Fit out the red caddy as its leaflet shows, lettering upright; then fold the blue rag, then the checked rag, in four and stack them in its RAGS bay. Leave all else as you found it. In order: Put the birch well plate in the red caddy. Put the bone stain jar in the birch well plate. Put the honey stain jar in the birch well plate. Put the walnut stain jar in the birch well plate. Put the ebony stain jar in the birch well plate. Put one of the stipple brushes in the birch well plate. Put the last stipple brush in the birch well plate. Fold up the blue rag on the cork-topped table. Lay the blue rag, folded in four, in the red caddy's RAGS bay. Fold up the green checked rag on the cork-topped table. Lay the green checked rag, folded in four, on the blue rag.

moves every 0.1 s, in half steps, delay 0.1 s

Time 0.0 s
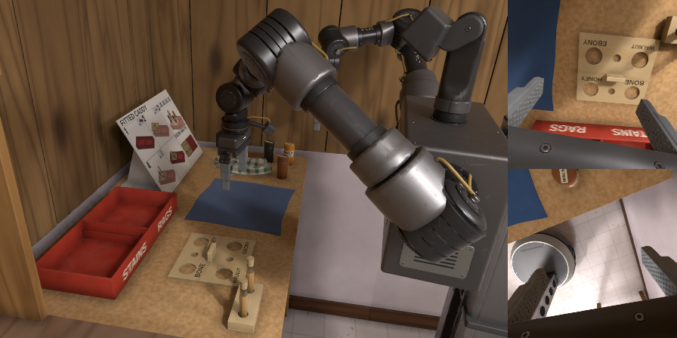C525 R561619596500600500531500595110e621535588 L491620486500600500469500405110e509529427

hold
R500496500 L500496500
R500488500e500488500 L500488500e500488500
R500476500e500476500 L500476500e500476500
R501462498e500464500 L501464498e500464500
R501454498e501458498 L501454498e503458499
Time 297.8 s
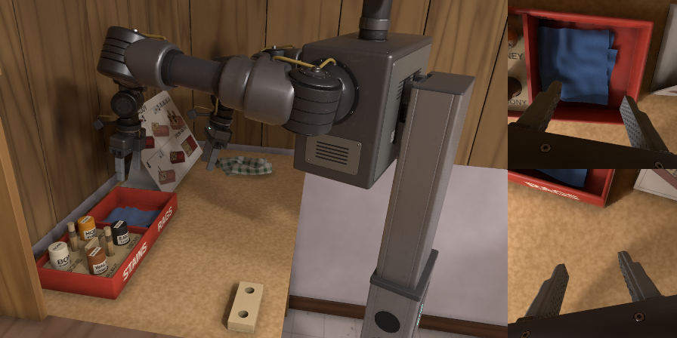C525 R467633535472596490468500595060e519566592 L413634517490599503531500595070e437540461

R577498533503496499500e532442551 L568498536
R590496545504492495511e535428548 L581498546500498500493
R585494551513476488500e525416531 L589502553
R576496554522458481509e513416511 L590506557500502500497
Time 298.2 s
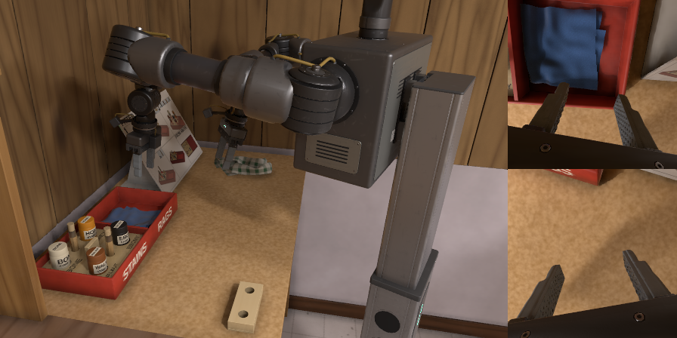C525 R481633541473596491465499594071e524554600 L425633523490599503531500595054e439540466

R568494558527450474500e504416495 L587510565501510503500
R567494561528448472509e502426490 L580516571502520505500
R563490565529448475500e500438487 L575518580505530508500
R562490568528448476509e499436480 L571522584508536512500
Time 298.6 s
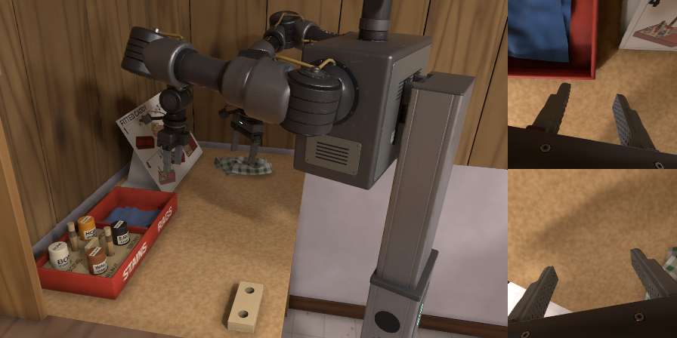C525 R496632553489599502437491577089e526538601 L443636537489599505538500593051e445542478

R562490568529448475500e496444477 L567528589510540512500
R560488568529448475508e496460481 L557528586508540512500
R556488566529450475500e492462476 L551528581508538512500
R553488565526454476504e490458469 L547524573509534510500
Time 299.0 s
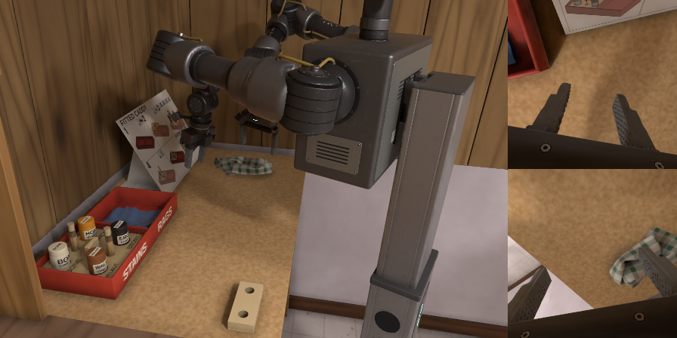C525 R508630567502598521412492546106e526528598 L457641554483598514561499579051e455546492

R543490550522462481500 L538518559508526507500
R533492536516472487500 L527514542504520506500
R516496519509484493500 L513508522
R505498508 L503502508502504501500
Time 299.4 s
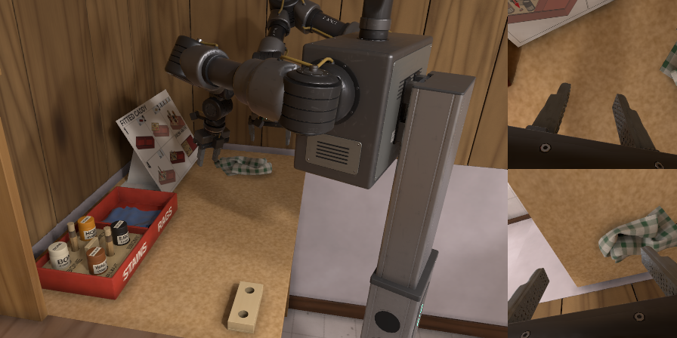C525 R518628578507593537402499519110e525522594 L465645567481596521576500565051e464549500

hold
hold
L501500498
hold
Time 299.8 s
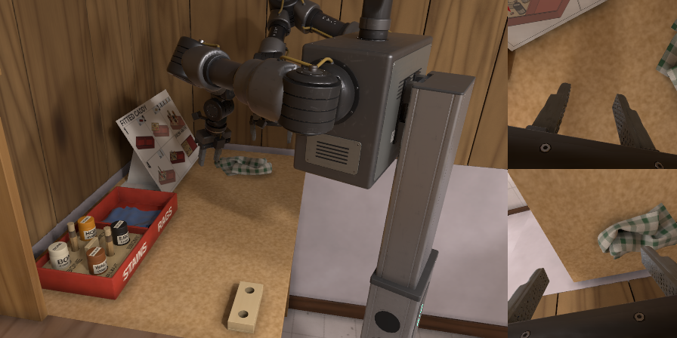C525 R518628579507592538401500517110e525522594 L465646568481596523577500564051e464550501

B501500499
B506500490
B516500473
L499502504 B527499456
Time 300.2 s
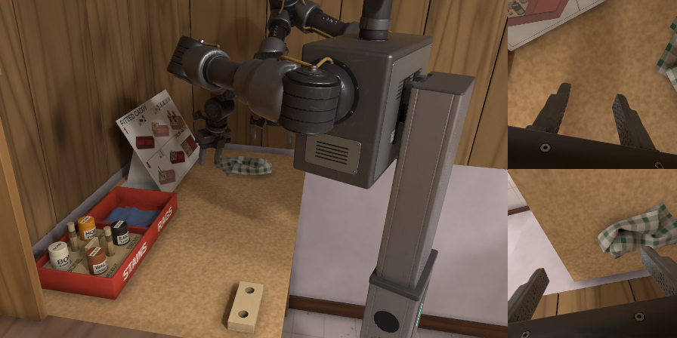C525 R519628580507592538402500518110e525522595 L466645569481596523578500563051e463550502

B535498443
R498506510 L500506511 B538498439
L502502505 B537498441
B531499451
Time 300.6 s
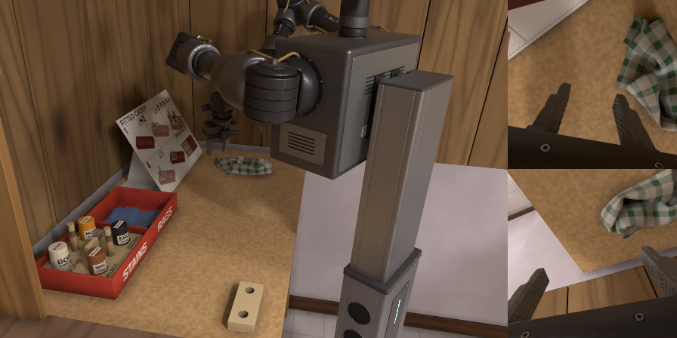C525 R525628596513592537406500533110e534522609 L471646595485596525587500550051e459550528

B522499465
B511500482
L499496491
R498496493
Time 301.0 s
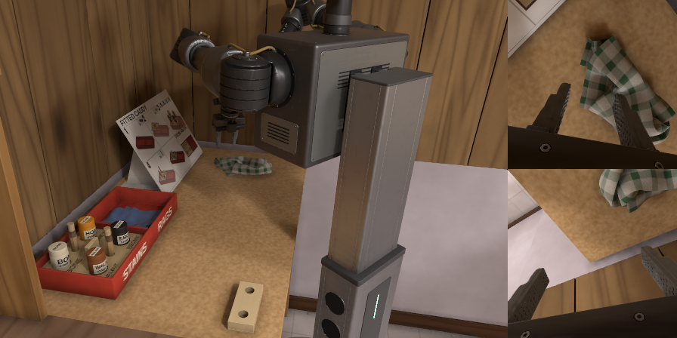C525 R531628607517592535410500543110e541522619 L477646612488596526592500540051e457550547

hold
hold
R500502504
L499500502
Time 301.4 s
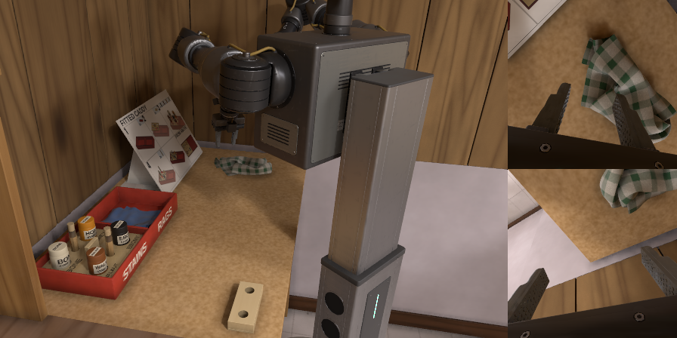C525 R530628606517592535410500543110e541522619 L477646611488596527591500540051e457550546

hold
hold
hold
hold
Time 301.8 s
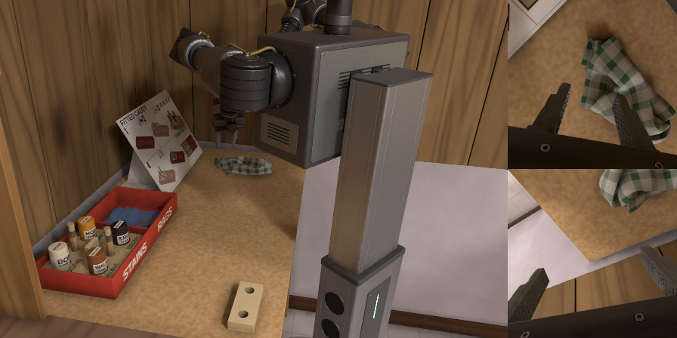C525 R530628606517592535410500543110e541522619 L477646611488596527591500540051e457550546

L504524501501500498495
L506550502501498496489
L507570503502498494500e501568498
L505574504504498495500e498572493
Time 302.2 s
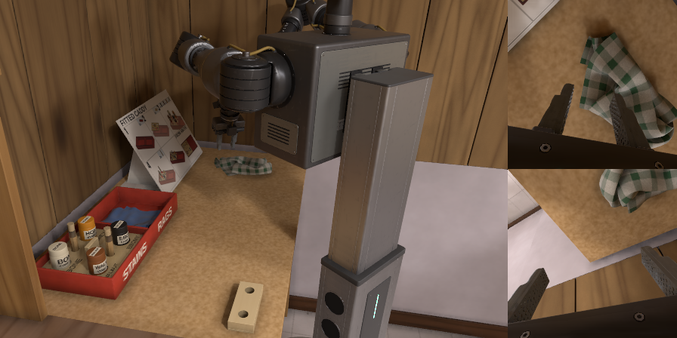C525 R531628606517592535410500543110e541522619 L477651611489596527591499541040e457554546

L504572501e508564497
L504562501e510558495
L502548501e508552495
L501540498e505542493
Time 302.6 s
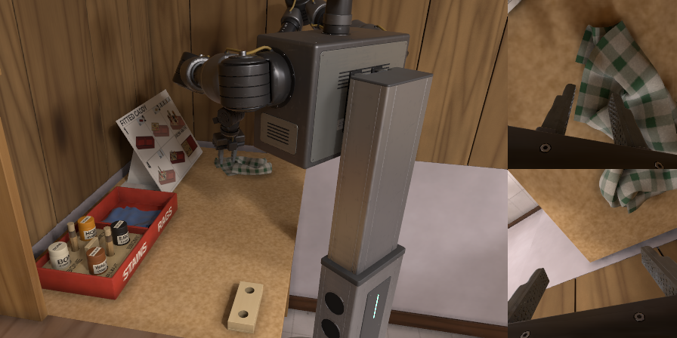C525 R530628606517592535410500543110e541522619 L478665612491595528591496542040e459567546

L500528500
L500524500
L500516500
L500512500
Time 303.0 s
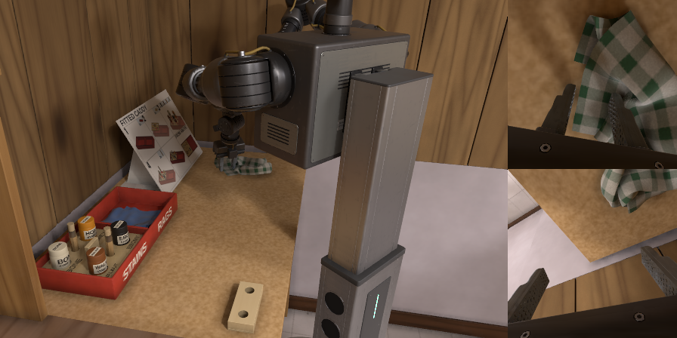C525 R530628606517592535410500543110e541522619 L478672612491595528591496542040e460574545

L501510498
L503510499500500500489
L504510500
L509510504499500497480
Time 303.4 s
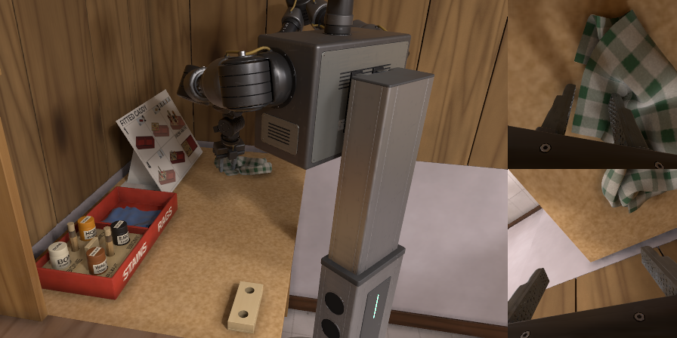C525 R531628606517592535410500543110e541522619 L478672612490595529591497542037e461574545

L509510504
L506510500498500499491
L507510503
L504510501499500502495
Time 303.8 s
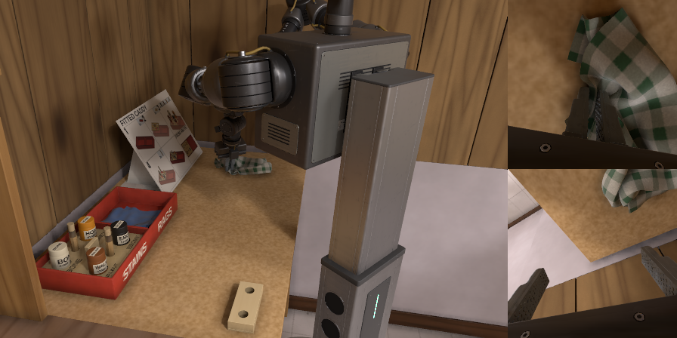C525 R531628606517592535410500543110e541522619 L480672612492595529591495542007e462575545

hold
L506510500
hold
L504508500
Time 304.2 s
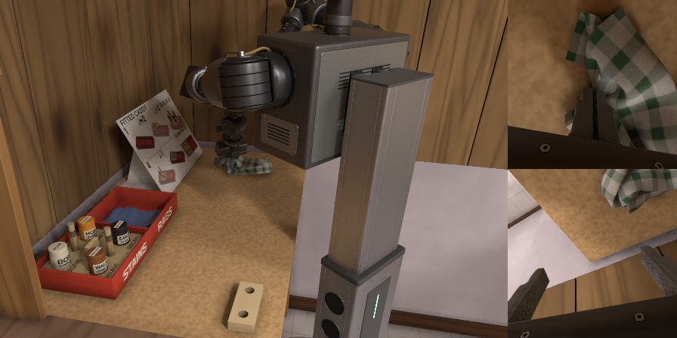C525 R530628606517592535410500543110e541522619 L480672613491595529591496542002e462575546

L503506499
hold
hold
hold
